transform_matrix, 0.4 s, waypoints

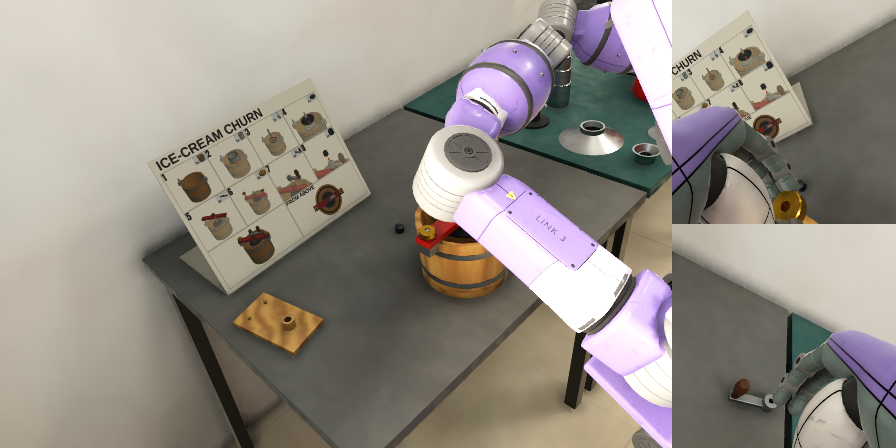R 661 -270 961, 0 0 -100, 97 -26 0, 47, tips 15 16 124, 24 77 125, 7 78 125, -10 40 66. L 558 -41 1005, 0 0 -100, -97 -25 0, 19, tips 15 -30 123, 23 -64 125, 5 -64 125, -10 -43 56. Base. Camera -19 678 1557, 66 -44 -61, -64 -76 -14
right matrix: 0.260 0.966 -0.002 0.661 0.966 -0.260 0.000 -0.270 0.000 -0.002 -1.000 0.961; gripper: 0.047; thumb: 0.015 0.016 0.124; index: 0.024 0.077 0.125; middle: 0.007 0.078 0.125; ring: -0.010 0.040 0.066
left matrix: 0.252 -0.968 0.002 0.558 -0.968 -0.252 -0.004 -0.041 0.005 -0.001 -1.000 1.005; gripper: 0.019; thumb: 0.015 -0.030 0.123; index: 0.023 -0.064 0.125; middle: 0.005 -0.064 0.125; ring: -0.010 -0.043 0.056
base: 0.000 0.000 0.000

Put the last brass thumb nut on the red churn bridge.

right matrix: 0.260 0.966 -0.002 0.661 0.966 -0.260 0.000 -0.269 0.000 -0.002 -1.000 0.961
left matrix: 0.258 -0.966 0.001 0.525 -0.966 -0.258 -0.001 -0.058 0.001 -0.001 -1.000 0.992; gripper: 0.004; thumb: 0.015 -0.051 0.116; index: 0.022 -0.053 0.122; middle: 0.005 -0.053 0.120; ring: -0.010 -0.042 0.056
